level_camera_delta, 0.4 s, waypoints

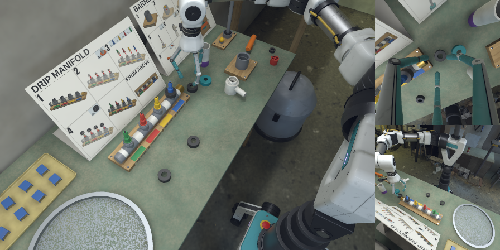R 17 751 748, 0 100 0, 99 0 -12, 56, tips 0 -34 199, 30 17 199, -30 17 200. Base. Camera 827, 1 82 57, 100 -1 0

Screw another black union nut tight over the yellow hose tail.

R508563507500475500499t500501500i500500500m500500500 B500500500
